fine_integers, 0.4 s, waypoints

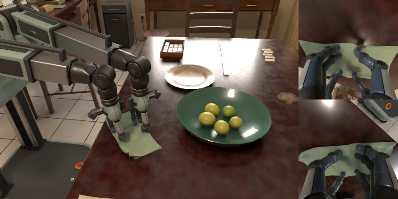R 576 -171 17, 5 4 -100, -59 81 0, 32, tips 0 -25 145, 12 26 146, -12 23 147. L 649 -117 18, -5 -3 -100, 59 -81 -1, 32, tips 0 24 145, 12 -27 146, -12 -23 147. Camera 837 -791 629, -17 80 -58, 98 18 -5
57630,-17080,1733,-9547,29282,365,3221,0,-2486,14521,1151,2608,14616,-1151,2282,14652,64891,-11675,1751,29739,9726,-841,3211,0,2418,14522,1151,-2730,14611,-1152,-2275,14664

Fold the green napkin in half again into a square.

57659,-17198,1471,-9549,29255,278,2212,0,-1893,14517,1152,2562,14597,-1152,1512,14654,64930,-11809,1387,29683,9693,-876,2394,0,1800,14521,1151,-2919,14688,-1151,-1510,14667
